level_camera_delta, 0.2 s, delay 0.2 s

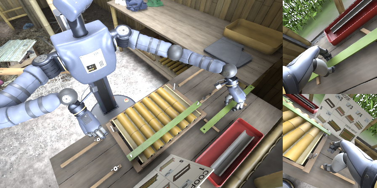R -239 653 304, 9 99 7, 61 0 -80, 49, tips 15 15 125, 24 79 125, 6 79 125, -10 40 66, -21 39 60. L 464 749 471, 0 100 0, -59 0 80, 24, tips 15 -27 124, 23 -67 125, 6 -67 125, -10 -40 61, -21 -39 55. Base. Camera 1552, -5 79 62, 100 7 0

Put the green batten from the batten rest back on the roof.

R500500500500500500501t500500500i500500500m500500500r500500500l500500500 L482453511500500500486t503472490i498513496m499514494r500500497l500499497 B500500500
